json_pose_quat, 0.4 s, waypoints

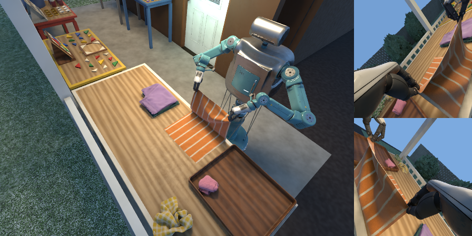R 470 -164 1055, 18 9 -98, 87 45 20, 0, tips 14 41 124, 21 47 125, 5 43 122. L 468 181 1057, 18 -8 -98, -89 40 -20, 0, tips 11 -45 123, 21 -51 126, 5 -56 124. Base. Camera 1242 539 1970, -41 -48 -77, -79 61 4
{"right": {"position": [0.470, -0.164, 1.055], "rotation": [0.051, 0.516, 0.851, 0.085], "gripper": 0.000, "thumb": [0.014, 0.041, 0.124], "index": [0.021, 0.047, 0.125], "middle": [0.005, 0.043, 0.122]}, "left": {"position": [0.468, 0.181, 1.057], "rotation": [0.055, -0.540, 0.836, -0.084], "gripper": 0.000, "thumb": [0.011, -0.045, 0.123], "index": [0.021, -0.051, 0.126], "middle": [0.005, -0.056, 0.124]}, "base": [0.000, 0.000, 0.000]}

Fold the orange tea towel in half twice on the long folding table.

{"right": {"position": [0.470, -0.164, 1.056], "thumb": [0.018, 0.066, 0.112], "index": [0.019, 0.031, 0.116], "middle": [0.005, 0.040, 0.120]}, "left": {"position": [0.468, 0.181, 1.058], "thumb": [0.018, -0.066, 0.113], "index": [0.019, -0.033, 0.118], "middle": [0.005, -0.050, 0.121]}}
